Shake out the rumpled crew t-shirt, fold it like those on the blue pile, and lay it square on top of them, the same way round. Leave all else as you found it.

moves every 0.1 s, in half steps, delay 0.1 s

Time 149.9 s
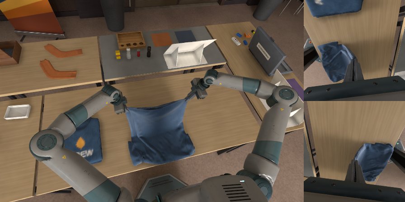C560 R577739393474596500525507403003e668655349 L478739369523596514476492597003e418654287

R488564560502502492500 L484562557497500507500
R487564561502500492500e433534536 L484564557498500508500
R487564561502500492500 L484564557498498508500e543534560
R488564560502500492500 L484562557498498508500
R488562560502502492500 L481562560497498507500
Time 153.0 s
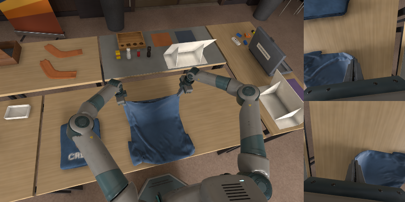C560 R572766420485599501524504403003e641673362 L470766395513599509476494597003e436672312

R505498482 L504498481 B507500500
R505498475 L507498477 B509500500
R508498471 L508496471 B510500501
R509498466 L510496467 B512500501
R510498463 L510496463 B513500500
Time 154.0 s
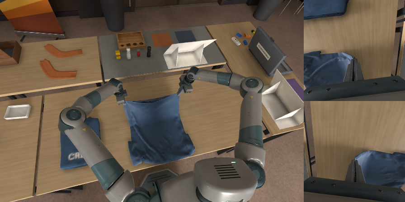C560 R572767421485599501524505403003e646669371 L470766396513599509476494597003e427668317

R513498454 L513498454e489488486 B516500500
R511498455 L513498454e489490486 B516500500
R513498454 L514496455e489490486 B516500501
R513498456 L511496457e490492488 B515500500
R512496459 L510498460e490494488 B514500500
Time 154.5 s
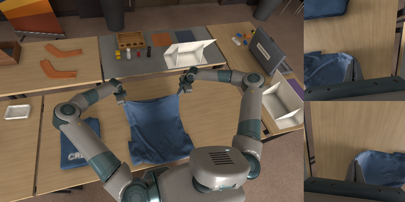C560 R572767421485599501525505403003e649666378 L470766396513599509476494597003e421665321

R510498460 L510498460e495492492 B513500500
R508498464 L508498464e496494493 B511500501
R508498469 L508498469e497496495 B510500501
R506496472 L509496473e494504494 B508500500
R507496477 L507498477e496506498 B507500500
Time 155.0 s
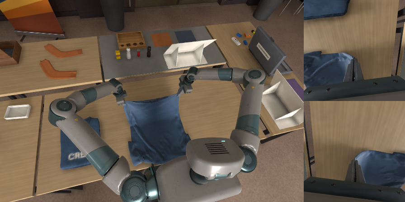C560 R572767420485599501525504403003e651665383 L470766395513599509476494597003e418663325

R505498482 L505498482e500502500 B505500500
R504498488 L503498486e501502502 B503500500
hold
R503498493
hold
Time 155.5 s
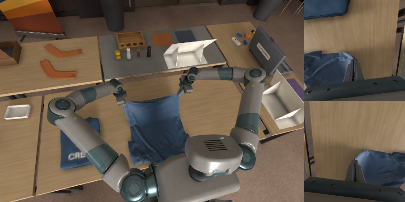C560 R572767420485599500525504403003e652664384 L470766394513599509476495597003e416663326

hold
hold
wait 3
L501496497
hold
hold
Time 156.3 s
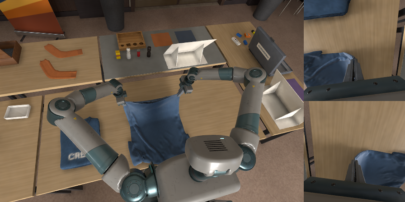C560 R572767419485599500525504403003e652664384 L470766394513599509476495597003e416663325

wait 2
R500504507 L499506506
R497514518 L495516515
R494528532502500499500 L493530530501500502500
R490538544 L491540541
R487544551503500498500 L489544550502500503500
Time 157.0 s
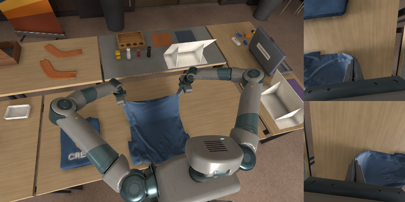C560 R572769423485599501525504403003e651666385 L469769397513599509476495597003e417664327

R488546552503502498500 L487548554
R489546554 L487548554502500503500
R489544554503502498500 L488548552502500503500
R491546553503500498500 L487548554502500503500
R491546553505500497500 L487548554502500503500
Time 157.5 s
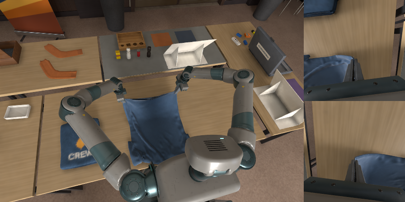C560 R569779434487599502524505403003e643673388 L467779408511599509476494597003e422672334

R491548553 L486548552502500503500
R488548552 L487546554502500503500
R488548552504502500500 L487548554502500503500
R488550552504502500500 L487550554502500503500
R490550551 L487550554502500503500
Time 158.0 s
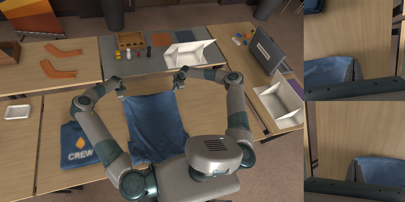C560 R567789445488599503524506403003e634682391 L464789419509599509476493597003e429682341

R490550551504500500500 L487550554
R489550550 L487550551504500502500
R489550550 L487552551
R487552551504500500500 L487552551
R487552551 L487552551504500502500
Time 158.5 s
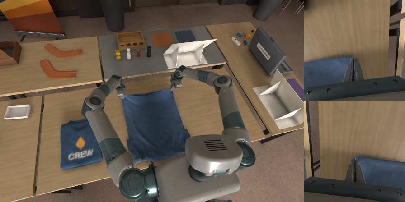C560 R565799455488599505524508403003e624694392 L461799430508599510477492597003e438693347

R486552552 L486554549
R486550549 L488552548
R486544542 L490544540
R492536529504500500500 L494534528
R495522515 L497520514
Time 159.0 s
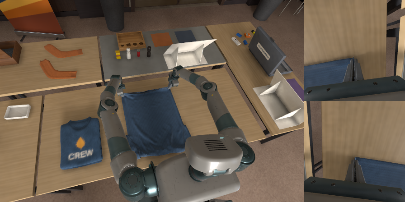C560 R562810466488599506524508403003e607708391 L459810440508599511477491597003e454708353

L499508503
hold
R501500494500500500500
hold
hold
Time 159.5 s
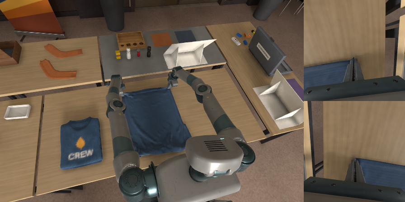C560 R561811468488599507524510403003e600713389 L458812442507599512477490597003e464715355

hold
hold
hold
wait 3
R502494492500500500515 L504494491503500501514
R504490491500500500525 L502488489503500501525
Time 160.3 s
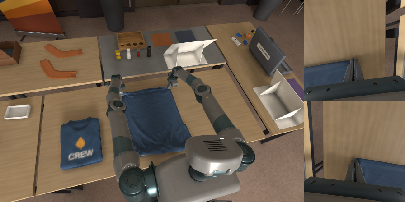C560 R561812468488599507524509403004e599713388 L458812443507599512477490597003e465715355

R505486492 L501486490
R502484492500500500508 L501482490500500500508
R502486492
R503486493 L503486493
R503474498503500501500 L501476494503498501500
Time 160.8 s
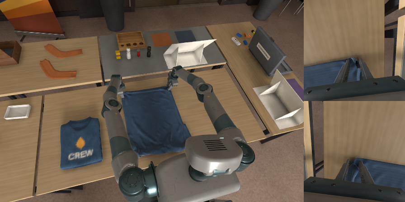C560 R562810467488599507524509403036e602711389 L458810442507599512477490597036e459711354

R504454502507500503520 L501458497506498501520
R506426506508500502500 L498428497508498502500
R509406499508500502510e556422517 L496406493508500502510e440418488
R512398478 L498396475
R517402452500500500508 L503402453502500499507
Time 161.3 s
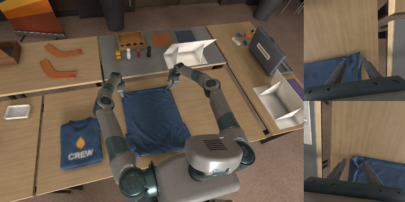C560 R562799469488599511524514404066e610702392 L457800442505599516476485596066e449702352

R523410428 L510410430496500498500
R527418416494500499507 L516414417494500499508
R528420411493500500500 L522416408493500497500
R529422408492500498507 L522418405492500498507
R529422408492500498500 L521418403
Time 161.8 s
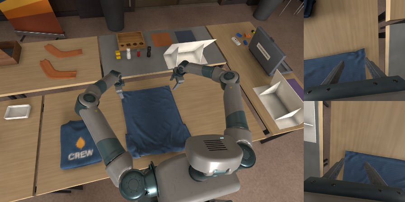C560 R567782455488599510523513404088e629682392 L460782429506599515476487596088e434682345

R528424406492500498507e561434480 L519420403492500498507e454430454
R528424406492500498500e557436478 L519422400491500496500e458432453
R525424406490498499507e552438477 L519426400491500496506
R527424405e550442475 L522428401491500496500
R529426403492500498505e555450472 L524432399492500498505
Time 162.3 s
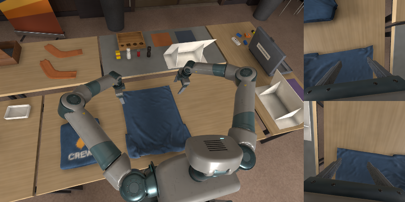C560 R572767437489599506524508403102e643668388 L464767410507599511476491597101e423666334

R526428400492500498500e554454470 L525434398492500498500
R525432398492500498504e552458469 L527436397492500498505
R524434397490500499500e551460468 L526438396492500495500
R526438396490500499505e550460466 L524438397492500495505
R526438396 L523440395492500495500
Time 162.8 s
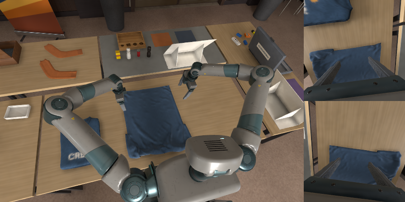C560 R577754418489599501524504403116e655657381 L469754390509599507475496597116e417655323

R525440394492500498505 L526440396492500498505
R525440394492500498500 L526440396492500498500
R523440395490500499505 L529438396492500498504e483464451
R524440397e542470461 L529440396493500497500e482468450
R524440399493498500500e539470461 L529442396493500497503e484470449
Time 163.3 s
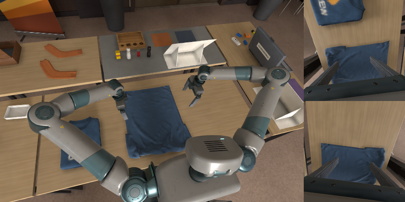C560 R582742398490599496523499403126e665650373 L474742370510599503475500597125e411648312

R521448411493498500500e533474467 L524450411493502497500e486478456
R518456427 L517460430e491482468
R510472453494500499500 L511474457
hold
L502494492497500499500
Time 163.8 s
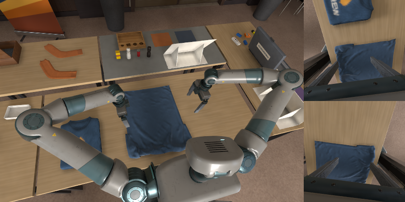C560 R586733383489599493524496403126e672645366 L478734356512599500476503597128e408643303

hold
hold
hold
hold
hold
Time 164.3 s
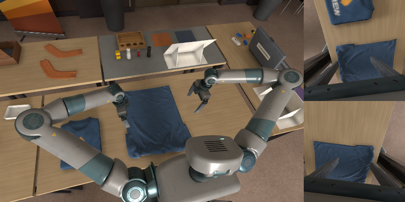C560 R586733383490599492524495403126e672644366 L478734355512599499476504597128e408642302

R501498497
L500500500
hold
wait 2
B499500500
B490499500
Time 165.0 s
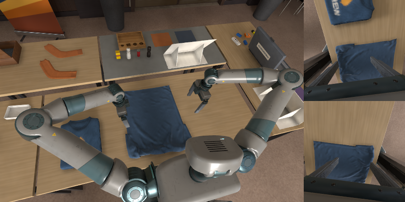C560 R586733383490599492524495403126e672644366 L478734356512599499476504597128e408642302

B475499500
R504496491 B461498501
B455498501
B458498501
B470498500
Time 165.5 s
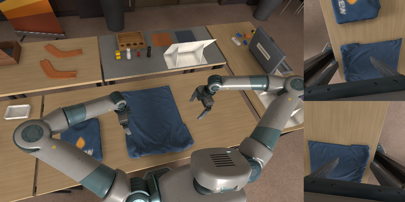C560 R590733368490599492524495403126e677644352 L482734341512599499476504597128e412642288

B487499500
L496508519
hold
hold
hold
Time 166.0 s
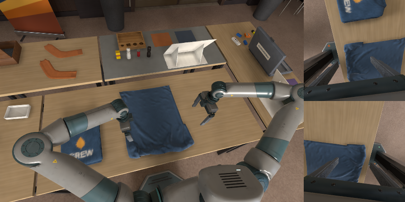C560 R592734363490599492524494403126e678645345 L484735336512599498476504597128e415643281

hold
hold
hold
hold
hold
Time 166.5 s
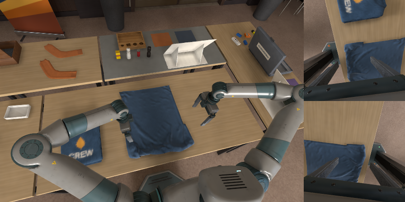C560 R592733361490599493524495403126e679645345 L484734334512599499476504597128e414642281

hold
hold
R503508493500492500500 L500508493500508500497
R505520492502484499492 L499520491501516502490
R507540488502472499500 L498538489501528502500
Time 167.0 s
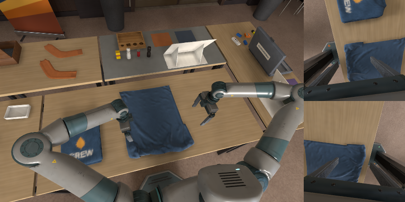C560 R592733361490599492525495403126e679645345 L484734334512599499476504597125e414643281

R507552486504464500486 L498550485504536502492
R511562481504458500500 L499560479504542502500
R514564481504454500493 L499562477504546502494
R514564481504452500500e496532517 L499562477504548502500
R511564481504452500493e494530516 L500562478504548502493e487556518
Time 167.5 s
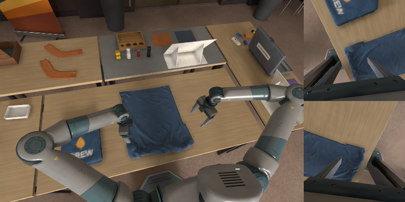C560 R594743359492599492547497412103e679650348 L483744331510599498500502600104e413648283

R511564481504452500500 L499564479504548502500
R511564481504454500493e496546517 L499564479504546502492
R513564482504454500500 L499564479504546502500
R513564482504454500493 L499562479504546502494
R514564481504452500500e498554515 L499562479502548503500
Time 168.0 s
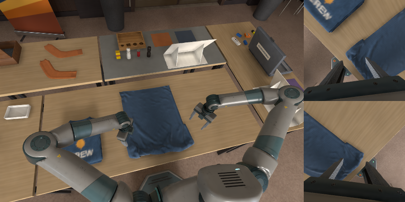C560 R596756356495600493573499432089e678658351 L483757328508600497532500595089e411658286

R513564482504452500493e503562512 L499562479502548503493e498546520
R513564482504452500500e503564512 L499562479504548502500
R513564482504454500493e498554511 L500562481504548502492
R510564479504454500500 L500564481504548502500e500556514
R509564477504454500493e495548510 L500564481504548502493e498566511
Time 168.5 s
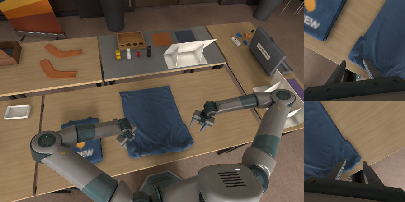C560 R598769352498600495591500459068e678669353 L483770324505600497561499579068e411667289

R510564479504452500500e496550509 L497564481504546502500
R510564482504452500493e502558506 L494564480504546502494
R511564484504452500500 L493564478504546502500e499558503
R511564484504452500493 L496564479504548502492e497566499
R511564484506452498500 L499564479504548502500
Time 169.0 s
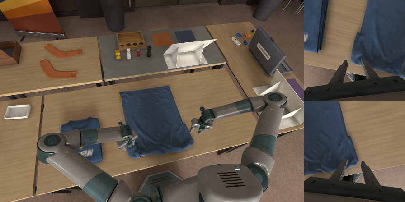C560 R600783349499600497600500490054e678679355 L482783320503600498583499555055e411678291

R510562482507454500497 L499562479504546502497
R510552482504460500500e508558495 L498554482504540502500
R507540486503470501500e507550493 L499542487504532502500e503540501
R506524491503480501500 L499526491
hold
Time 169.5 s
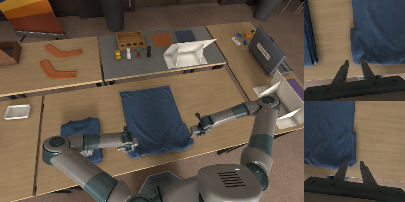C560 R602794346500600500598500520044e677688355 L481795317501600500596499528044e411688291

hold
hold
L501500497
hold
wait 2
R500500500
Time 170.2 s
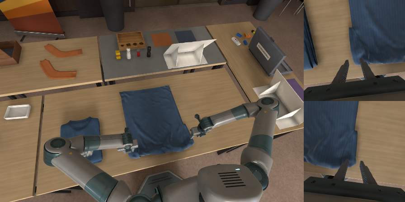C560 R602796345500600501597500524044e678690355 L481796317500600500597499524044e410690290

hold
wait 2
R502510499498500501500 L500508500
R500520500499500503500 L500518500501502497504
R500536500499502506500 L499536498501502494500
R500548500498500508505 L499548498502500492500
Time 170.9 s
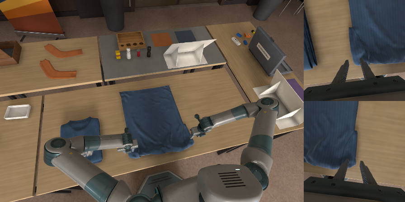C560 R602797346499600500597501524044e678691354 L481797317501600500597499524048e410691290

R498556501496500509500e513542487 L501556497504500491500
R497556499496500509496e514554481 L502558499504500491500
R497550499498502508500 L502552499502500492500
R501540497500502507500 L500540500502500492503
L499524498
